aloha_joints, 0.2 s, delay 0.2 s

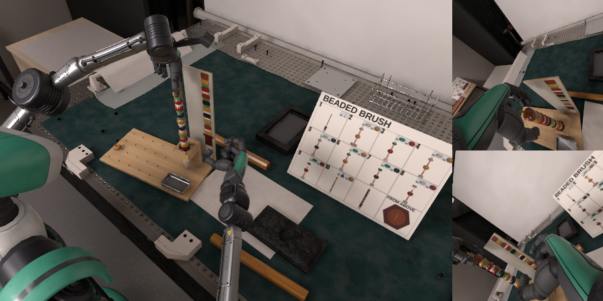R joints 59 76 -41 117 -48 13 -138, 568 -154 1075, 13 99 0, 99 -13 0, 28, tips 16 17 107, 16 77 108, 6 44 74, -10 40 66, -22 39 60. L joints 141 -6 -92 41 79 -114 84, 593 10 1178, 0 -1 -100, -67 -75 1, 50, tips 15 -14 125, 23 -79 126, 6 -79 125, -10 -40 66, -21 -39 59. Torso joints 154. Base. Camera 116 -598 1706, 52 47 -72, 66 -75 -1
[2.457, -0.100, -1.603, 0.718, 1.387, -1.996, 1.466, 0.52, 0.015, -0.014, 0.125, 0.023, -0.079, 0.126, 0.006, -0.079, 0.125, -0.010, -0.040, 0.066, -0.021, -0.039, 0.059, 1.037, 1.328, -0.721, 2.037, -0.831, 0.228, -2.412, 0.29, 0.016, 0.017, 0.107, 0.016, 0.077, 0.108, 0.006, 0.044, 0.074, -0.010, 0.040, 0.066, -0.022, 0.039, 0.060, 0.154, 0.000, 0.000, 0.000]

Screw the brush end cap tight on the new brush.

[2.490, -0.168, -1.714, 0.610, 1.472, -2.007, 1.496, 0.52, 0.015, -0.014, 0.125, 0.023, -0.079, 0.126, 0.006, -0.079, 0.125, -0.010, -0.041, 0.065, -0.021, -0.039, 0.059, 1.046, 1.329, -0.725, 2.037, -0.835, 0.228, -2.404, 0.29, 0.016, 0.017, 0.107, 0.017, 0.077, 0.108, 0.007, 0.044, 0.074, -0.010, 0.040, 0.066, -0.021, 0.039, 0.060, 0.153, 0.000, 0.000, 0.000]
